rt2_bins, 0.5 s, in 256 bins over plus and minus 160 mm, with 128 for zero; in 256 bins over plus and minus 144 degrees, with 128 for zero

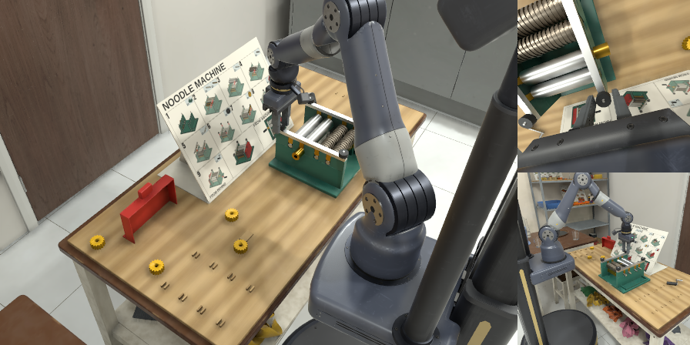R 453 -275 902, 0 0 -100, 14 99 0, 32. Base. Camera -36 744 1791, 35 -64 -69, -87 -49 1

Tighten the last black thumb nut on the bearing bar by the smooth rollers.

0 127 129 129 128 128 183 180 128 128 128
